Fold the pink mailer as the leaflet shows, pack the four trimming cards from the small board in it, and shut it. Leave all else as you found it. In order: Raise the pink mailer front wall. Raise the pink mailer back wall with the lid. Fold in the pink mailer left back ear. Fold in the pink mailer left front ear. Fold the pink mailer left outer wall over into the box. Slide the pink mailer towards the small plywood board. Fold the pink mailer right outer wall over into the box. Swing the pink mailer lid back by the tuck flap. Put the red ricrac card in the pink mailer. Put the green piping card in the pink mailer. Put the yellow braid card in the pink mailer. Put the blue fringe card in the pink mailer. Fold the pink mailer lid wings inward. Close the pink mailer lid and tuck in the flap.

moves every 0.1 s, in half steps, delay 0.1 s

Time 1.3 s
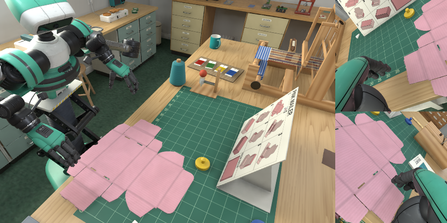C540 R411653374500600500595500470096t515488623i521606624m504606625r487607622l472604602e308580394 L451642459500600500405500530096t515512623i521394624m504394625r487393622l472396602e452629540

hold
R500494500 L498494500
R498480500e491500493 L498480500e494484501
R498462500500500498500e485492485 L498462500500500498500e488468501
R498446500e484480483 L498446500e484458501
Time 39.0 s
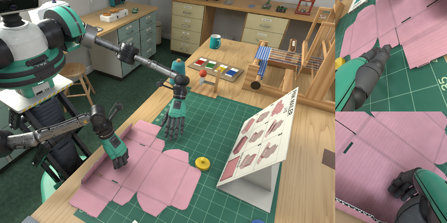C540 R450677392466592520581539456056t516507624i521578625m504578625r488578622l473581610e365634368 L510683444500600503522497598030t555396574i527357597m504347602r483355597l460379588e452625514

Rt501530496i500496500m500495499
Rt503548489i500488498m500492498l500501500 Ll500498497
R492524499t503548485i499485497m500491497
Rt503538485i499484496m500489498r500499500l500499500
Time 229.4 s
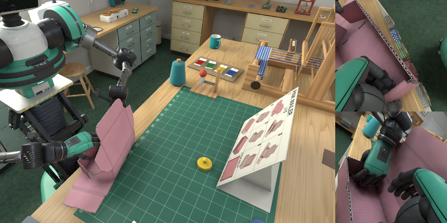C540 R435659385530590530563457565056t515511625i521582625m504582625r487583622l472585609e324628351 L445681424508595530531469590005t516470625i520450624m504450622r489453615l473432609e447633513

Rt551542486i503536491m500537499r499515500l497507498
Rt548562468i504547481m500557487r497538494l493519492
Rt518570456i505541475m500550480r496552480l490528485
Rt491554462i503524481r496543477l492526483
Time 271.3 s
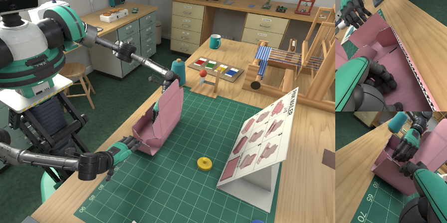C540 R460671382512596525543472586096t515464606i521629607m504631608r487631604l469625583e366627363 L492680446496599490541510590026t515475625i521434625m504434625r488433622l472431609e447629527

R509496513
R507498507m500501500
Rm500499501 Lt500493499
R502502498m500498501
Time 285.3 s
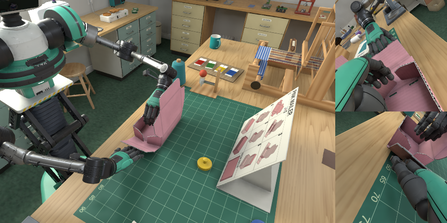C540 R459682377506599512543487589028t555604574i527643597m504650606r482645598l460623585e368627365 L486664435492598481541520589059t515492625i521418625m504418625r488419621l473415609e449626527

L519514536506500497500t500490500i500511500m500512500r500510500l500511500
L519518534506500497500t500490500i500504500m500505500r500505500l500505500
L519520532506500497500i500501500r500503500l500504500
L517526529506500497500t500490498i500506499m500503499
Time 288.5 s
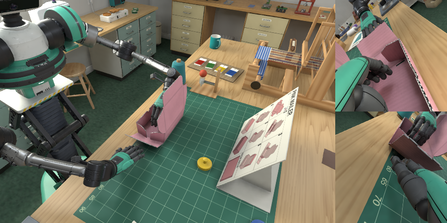C540 R459685380509598518544480588030t555604574i527643597m504655601r482645597l460623585e368628366 L492675447492598481541521589096t514523619i521400626m504400626r488400622l473404607e447628530

L486484479489500507500t502508494i500485491m500484491r500481490l499482487
L486486475488500505500t500513490i500483488m500482487r500483489l498483486
L485488473490500505500t499512490i500485488m500488491r500490493
L485492473492500503500t499507493m500491492r500491493l498493493
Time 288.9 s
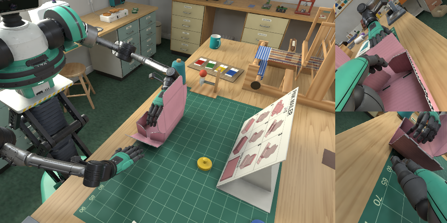C540 R459685380509598518544480588030t555604574i527643597m504654602r482645597l460623585e368628366 L489671442488595473540530587096t516529614i521381616m504379616r488378612l472385594e446629530

L485496471494500503500t500504495l499496495
L485500471l499496495
L485502471t500501499l499496495
L485502471498500500500
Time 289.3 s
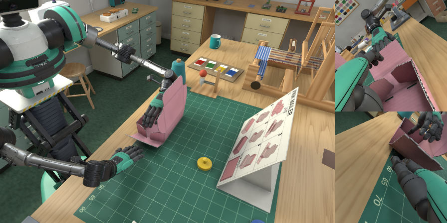C540 R459685380509598517544480588030t555604574i527643597m504654602r482645597l460623585e368628366 L486670437486594469539534585096t515536606i521371607m504370608r488370605l471379588e446631528

L485506471
L488512475502500498500
L490522481508500497500
L493526487512500495500
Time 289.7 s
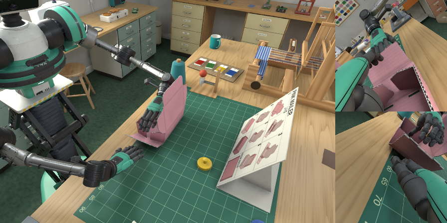C540 R459685380509598517544480588030t555604574i527643597m504654602r482645597l460623585e368628366 L483672431486594469539534585096t515536606i521371607m504370608r488369605l470375584e445633525

L497530494513500493500
L502530500511500493500
L505528508510500495500
L503526510508500497500
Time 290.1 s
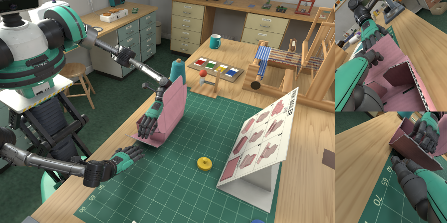C540 R459685380509598517544480588030t555604574i527643597m504654602r482645597l460623585e368628366 L483678430490597477540526588096t515537606i521371607m504370608r488369605l470375584e446633522

L503520506
L500514502
L500510502
hold
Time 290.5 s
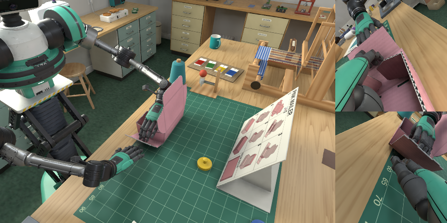C540 R459685380509598517544480588030t555604574i527643597m504654602r482645597l460623585e368628366 L484681431491598480541521589096t515537606i521371607m504370608r488369605l470375584e446633522

Lt500499501
hold
hold
R504496504 L500498504t499499501e503494506
R507494509 L503490506
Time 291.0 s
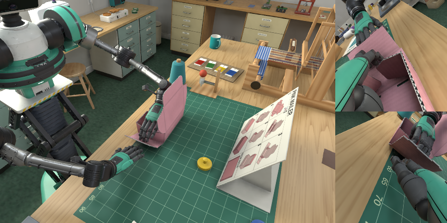C540 R459685380509598518544480588030t555604574i527643597m504654602r482645597l460623585e368628366 L484681431492598481541521589096t515537606i521371607m504370608r488369605l470375584e446633522

R507496513 L507488513
R507500513 L512492523496500502500
R507502513 L513498527496500502500
R507502515 L512506525
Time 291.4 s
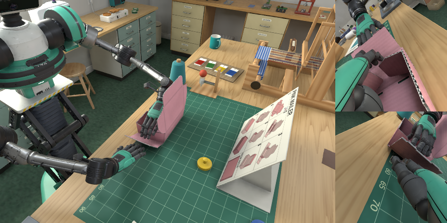C540 R461685382509598517544481588030t555604574i527643597m504654602r482645597l460623585e369628367 L485680434491597480541522589096t515536606i521371607m504370608r488369605l470375584e446632524

R505504516 L508512517498500500500
R505504514 L505514510
R505502510 L500514504t501500500
L502518502
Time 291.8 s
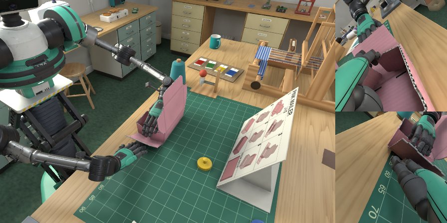C540 R462685385509598518544480588030t555604574i527643597m504654602r482645597l460623585e370629368 L487681436491597479541523588096t515536606i521370607m504370608r488369605l470375584e446632525

R502500504 Lt501500500
hold
hold
hold
hold
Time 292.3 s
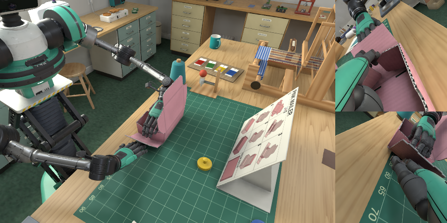C540 R462685386509598518544480588030t555604574i527643597m504654602r482645597l460623585e370629368 L487681436492598480541522589096t515537605i521370606m504370608r488369605l469375584e446632524

hold
R506502499 Lt500499501l500499499
Li500501501
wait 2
R502500502 L505510516t500497504m500502503r500504503l501503503
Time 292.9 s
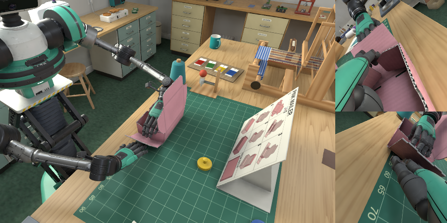C540 R462685386509598518544480588030t555604574i527643597m504654602r482645597l460623585e371629369 L487681436492598480541522589096t515537606i521370606m504370608r488369605l469374583e446632524

L510506525t500491508m500508507r500506505l502507508
L510504523t500488511i500503502m500503502l500500501
Lt500495503i500504503m500500499
R502502504 Lt500497501i500504503m500498498r500503502l499498498
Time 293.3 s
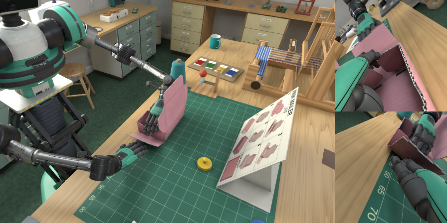C540 R462685386509598518544480588030t555604574i527643597m504654602r482645597l460623585e371629369 L488680439492598480541522589096t515531611i521371607m504375613r488374609l470378587e446631526

R505502508 Ll500499498
R509502513502500500500 Lr500501501
R510500517 Ll500501501
R510498517504500500500 Lm500501500r500501500l500502502
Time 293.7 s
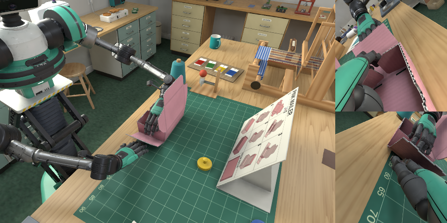C540 R463686387509598518544480588030t555604574i527643597m504654602r482645597l460623585e371629369 L488680439491598480541522589096t515530611i521374609m504373611r488376610l470377585e446631526

R510494517 Li500502501r500502501
R510492517502500498500 Ll500502502
R512490517502500498500 Lr499500500l500502502
R510492517
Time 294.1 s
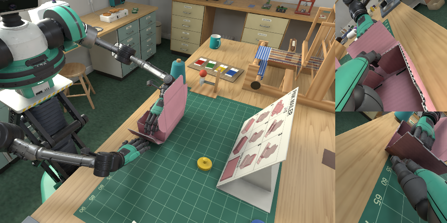C540 R465684391510598520544478587029t555604574i527643597m504653602r482645597l460623585e372629370 L488680439491597479541523588096t515530611i521375610m504374611r488377611l471379588e446631526

R512494517502500500500 Ll500502502
R509498515502500500500
R507500511 Lr501500500
R505502508m499498502
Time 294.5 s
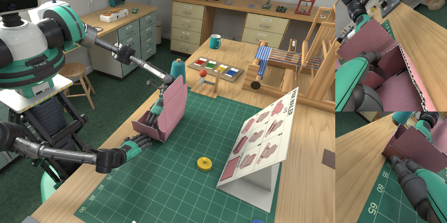C540 R466683394511597522543476587030t555604574i527643597m505655600r482645597l460623585e373629371 L488680439492597478541523588096t515530611i520375610m504374611r487377611l471381590e446631526

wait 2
Rm499497503
hold
Rm499497504 L498516498498502504500t500499501m500499500r500499499
L495520494496502504500t500502499i501498499m500498499r500496497l499498497
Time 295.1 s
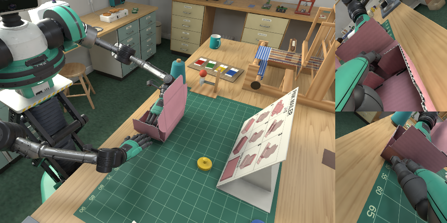C540 R467682394511597523543475586030t555604574i527643597m505654600r482645597l460623585e373630372 L488680439492597478541523588096t515530611i520375610m504374611r488377611l471381590e446631526

L495520492493500507500t500505496i501495497m500496497r500493495l499497496
L498516496489500507500t500504497m500495497r500493495l498493492
L500510502485500509500t500503498i500494496m500494497l498493492
L503506506483500510500i500496497m500496498l498496495
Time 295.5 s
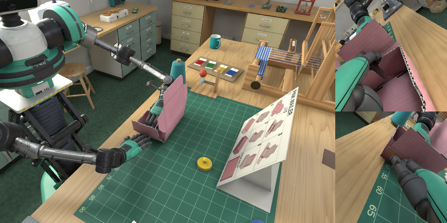C540 R466682394512597523543474586029t555604574i527643597m504652603r482645597l460623585e373630372 L487680438490596475540527587096t515536606i521373609m504372609r488371606l471379588e445632526

L503504508481502512500i500499499r500500499
L501502508479502512500m500501500
L501504508479500510500t499499501
Rm501498501 L501506506481500510500t498499501
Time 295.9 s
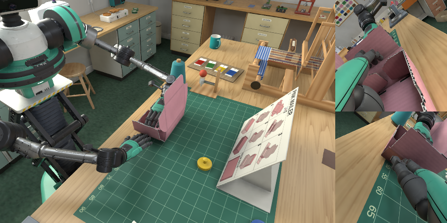C540 R467683394511597522543475587029t555604574i527643597m503653602r482645597l460623585e373630372 L488678439485593466539537584096t515538605i521370606m504369607r488369604l469375583e445633526

L500508504487500509500
Rm501499501 Lt500499501
hold
Rm502499502 Lt501498502
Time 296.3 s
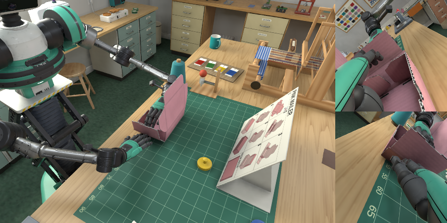C540 R467683394511597522544475586029t555604574i527643597m503653602r482645597l460623585e373630372 L488677439482590460538544582096t514537605i521370606m504370608r488369604l469375583e444634526

hold
L500512504t501496504i500503503m500503503r500503503l501502503
R502500502498500500500 L508510521t501491509i500509508m500508508r500508507l503507508
R500498502 L516508541494502505500t501487511i500512510m500511510r500511510l503509510
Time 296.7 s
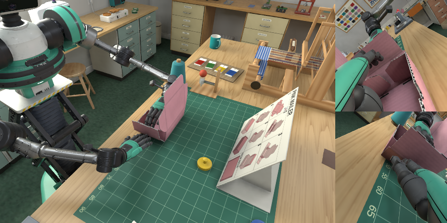C540 R467683394511597522544475586029t555604574i527643597m504653602r482645597l460623585e373630372 L488676440482590460538544582096t514536606i521371608m504371609r488371606l469376585e444634526

R500498502m502499501 L516512543i500513510m500512509r500512509l502510510
R502498502m502500500 L513518535t501494504i500513508m500513508r500512508l501511509
R504498502 L510524525t501500501i500514508m500513508r500513508l500512509
R506498501m501501498 L510528523t501503499i500513506m500512505r500512505l500510507
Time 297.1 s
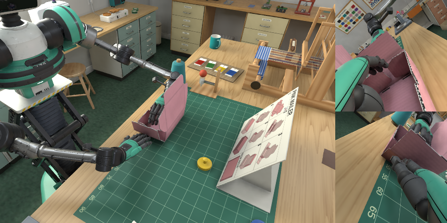C540 R466682395511597522544476587028t555604574i527643597m505651604r482645597l460623585e372630371 L491675446482590459538544581096t514516620i521388620m504387621r488386617l472390598e444633528

R506498503 L510534523t501504499i500512504m500512503r500512503l500509506
R509498505m500503497 L508540523t501503500i500511502m500512501r500511501l500508505
R511498509m500503497 L508542521t500502501i500510500m500512500r500513500l500507504
R513498511 L506546522t500503501i500511500m500511500r500512500l500509504
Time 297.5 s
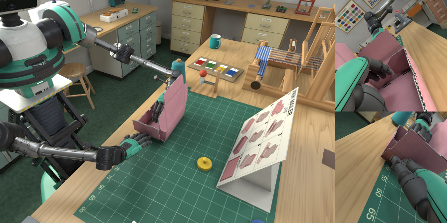C540 R466681395511597521544476587029t555604574i527643597m506652603r482645597l460623585e373629371 L493675450483590460538544581086t515503624i521403626m504402626r488401622l472402605e444632529

R513496515m499502497 L506546520t499503499i500510499m500511499r500511500l500511503
R516496517 L504546518t499502498i500511500m500512500r500512500l500510502
R516494519 L503544512t499501498i500512500m500512500r500512500l500510501
R516496519m499501499 Lt500500498i500512500m500512500r500512500l500512500
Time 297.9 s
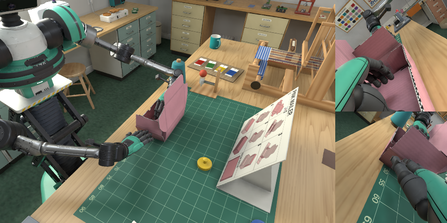C540 R468680398511597521543476587029t555604574i527643597m505653601r482645597l460623585e374629372 L495676454482590460538544582054t515486625i521417625m504417625r488417622l472414609e445632529

R514498517 Lt500498500i500512500m500512500r500512500l500512500
R513500515m498500500 Lt499495501i500510500m500511500r500510500l500511500
R511500511m498500500 Lt499493501i500505500m500505500r500505500l500505500
R509500507 Lt500502501i500502500r500503500l500504500
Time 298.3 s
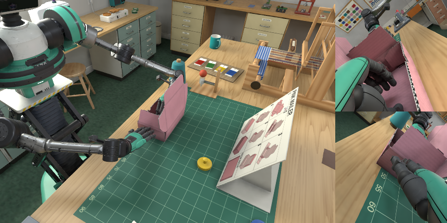C540 R470679402511597522543476587029t555604574i527643597m506653601r482645597l460623585e376629374 L495678455482590459538545581029t515475623i521432625m504432625r488431622l472429609e445632529

Rm498500501 Lt501490498i500510498m500506499
Rm497500501 Lt503477492i499519494m500511497
Rm497501500 Lt504467484i499523491m500513495
R500500500 Lt499512504i500492502m500496501
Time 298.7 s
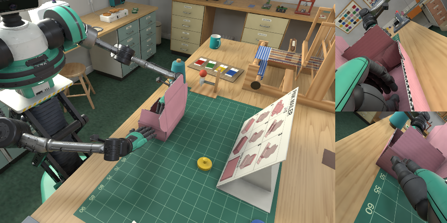C540 R471679402511597522543476587029t555604574i527643597m504653602r482645597l460623585e376629374 L495681454480589459538546581000t517456618i520445622m504440623r488433622l472431609e444633528

Rm500499501
Rm501500500 Lt499519507i501490503
Rm502500499 Lt499516505
Rm501500500 Lt499516504
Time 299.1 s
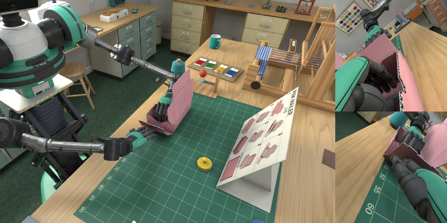C540 R471679402511597521544476587029t555604574i527643597m503652604r482645597l460623585e376629374 L494680453480588458538547580013t516462621i521434625m504434625r488433622l472431609e444633527

Lt499518504
Rm500499500 L503504506502500500500t499519504
L507496509506500497500t498521504e505488512
L514490517512500495500t498522504
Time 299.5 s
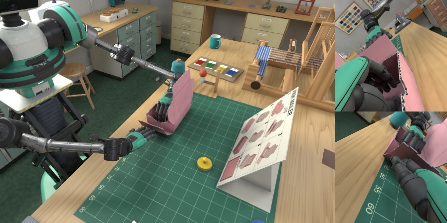C540 R471679402511597522544476587027t555604574i527643597m504649608r482645597l460623585e376629374 L495679453480589458538546580016t516465623i521434625m504434625r488433622l472431609e444633527

Rm500506493 L520486524515500493500t498520503
L523486530519500492500t498516501
L525490532519500492500t499510500
Rm500503496 L525492534519500490500t500501500
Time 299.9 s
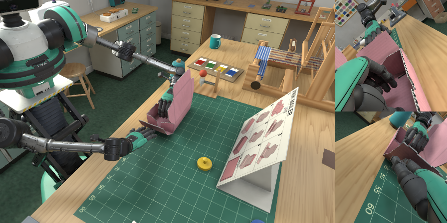C540 R471679402511597521544476587028t555604574i527643597m504651605r482645597l460623585e376629374 L499677459485594468540535585036t514485626i521434625m504434625r488433622l472431609e446629530

Rm500499500 L525494534519500490500t501490499
L523498534519500490500t501487499
Rm500504495 L523500532519500492500t501489499
L521502528515500493500
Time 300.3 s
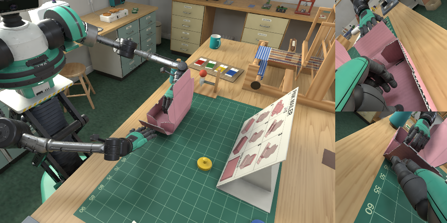C540 R471679402511597521544476587027t555604574i527643597m504648609r482645597l460623585e376629374 L504676466491598481541521589028t515477625i521434625m504434625r488433622l472431609e448625531

L516502521512500495500
L509502513508500497500
Rm500499500
hold
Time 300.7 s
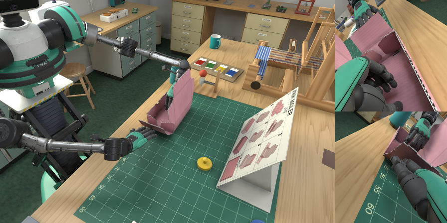C540 R471679402511597521544476587028t555604574i527643597m504651605r482645597l460623585e376629374 L507677470494599488542513590024t515473625i521434625m504434625r488433622l472431609e449623531

Rm500503496
hold
L500502500
R500496498 L500510502
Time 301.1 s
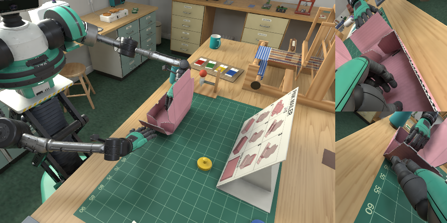C540 R471679402511597521544476587027t555604574i527643597m504649607r482645597l460623585e376629374 L507677470494599488542513590024t515473625i521434625m504434625r488433622l472431609e449623530

R502494496498500502500 L500518502502500498500
R501490494 L500522502
R502490496496500502500 L500520502
R501490494 L500516502502500500500
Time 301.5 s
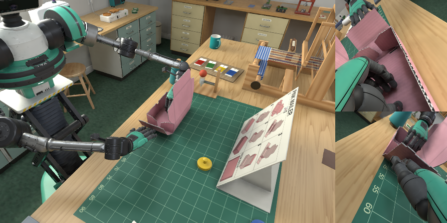C540 R471678402510597521544477587028t555604574i527643597m504650607r482645597l460623585e377628374 L508679470495599489542512590024t516472625i521434625m504434625r488433622l472431609e449624530

R502492496 L498520500t499501500
R504494496498500500500 L498522500
R504496498
L500522500
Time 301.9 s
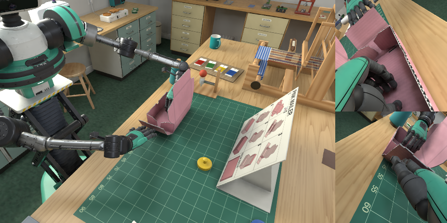C540 R471676401510598519544479587028t555604574i527643597m504650606r482645597l460623585e377627373 L508680471496599490542511590022t515471624i521434625m504434625r488433622l472431609e449624530

R504500500 Lt500503501
hold
Lt499504501
hold
Rt506497502i500498503 Lt498505501
Rt521476515i498488512m500498501r501497504l500500501
